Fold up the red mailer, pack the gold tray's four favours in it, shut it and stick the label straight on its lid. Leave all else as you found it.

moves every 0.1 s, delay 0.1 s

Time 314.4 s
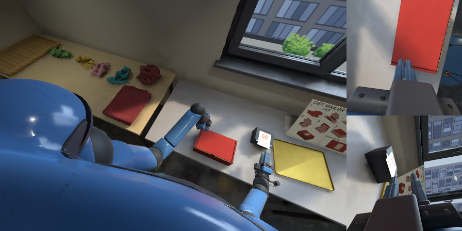C558 R647708304546500589500400500030e569654222 L555693338538592501460518410003e478651281

R499518500e499520499 L499518499e500520500
R499518500e498520499 L499518499e500520500
R499514500e495521497 L500514500e501520501
R500507500e494514497 L500507500e501513501
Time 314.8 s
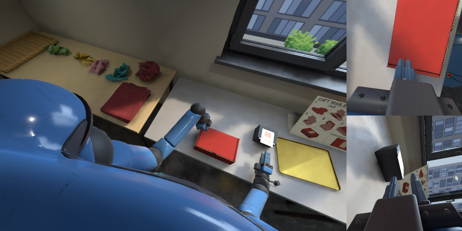C558 R647707304546500589500400500030e568654222 L555692338538592501460518410003e479651281

L500501500
hold
hold
hold
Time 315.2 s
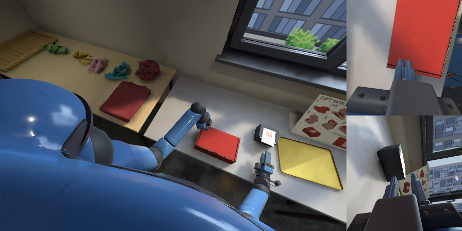C558 R647706304546500589500400500030e567654221 L555691339538592501460518410003e479650281

R502500503
R505501507500500500495
R506501509
R506501510500500500490
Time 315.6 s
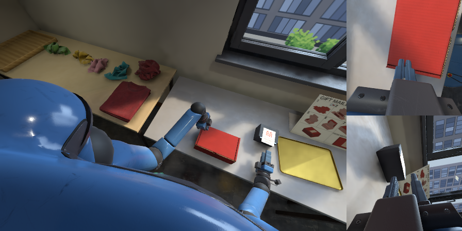C558 R648706306546500589500400500030e569654222 L555691338538592501460518410003e479650281

R506501510 L500500500
R506501511
R506501511
R507501511
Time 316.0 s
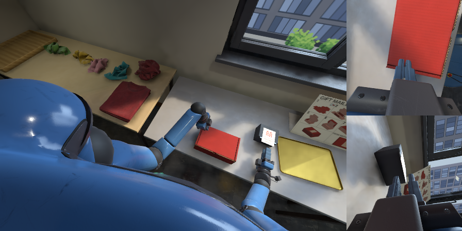C558 R651707312546500589500400500020e576652227 L555691338538592501460518410003e479650281

R507501512
R506501512
R506500512
R506500512
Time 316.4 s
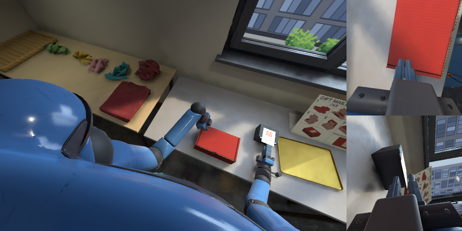C558 R654707316546500589500400500020e580650231 L555691338538592501460518410003e478650281

R506500511
R505500510
R505499509
R504499508
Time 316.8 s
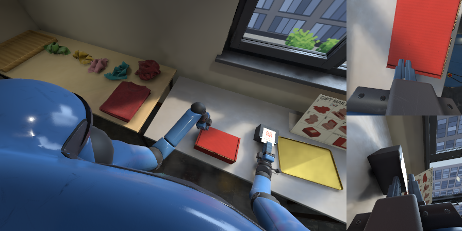C558 R656707321546500589500400500020e587647237 L555691338538592501460518410003e479650281

R502500505
hold
hold
hold
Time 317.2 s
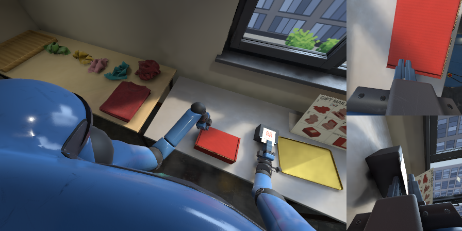C558 R657707323546500589500400500020e590645240 L555691338538592501460518410003e479650281

hold
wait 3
R499499500500500500480
hold
hold
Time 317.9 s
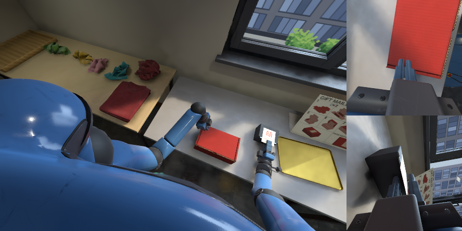C558 R657707323546500589500400500015e589645240 L555691338538592501460518410003e479650281

hold
hold
hold
hold
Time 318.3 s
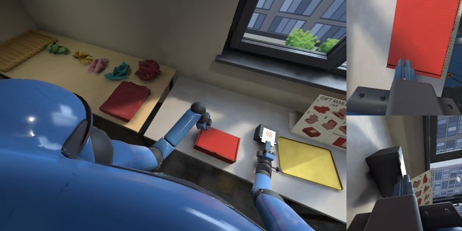C558 R657707323546500589500400500000e589645240 L555691338538592501460518410003e479650281

hold
R500499499
hold
R500498498
hold
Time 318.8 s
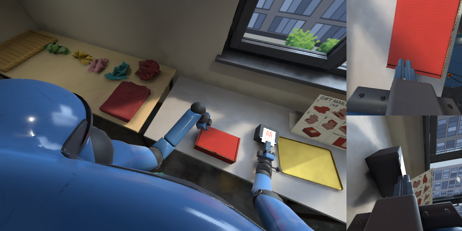C558 R657707323546500589500400500000e589646239 L555691338538592501460518410003e479650281

R499498497
R499498497
R499498497
R499498499
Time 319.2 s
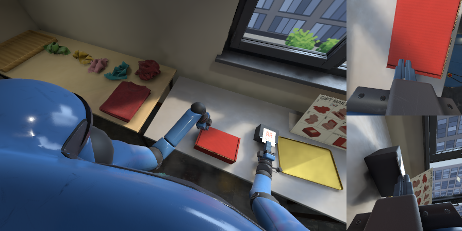C558 R657706322546500589500400500000e586647237 L555691338538592501460518410003e479650281

hold
R500499500
hold
hold
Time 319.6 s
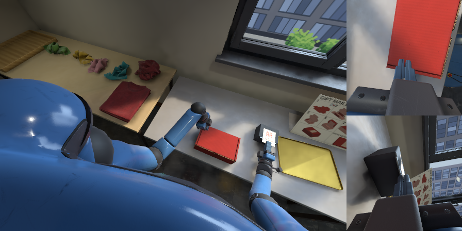C558 R657705322546500589500400500000e585648236 L555691338538592501460518410003e479650281

R499497499
R499494499
R498492498
R498491498
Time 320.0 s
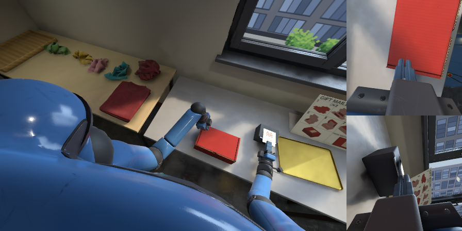C558 R656704322546500589500400500000e583649235 L555691338538592501460518410003e478650281

R498491497
R499491497
R499491496
R499489496
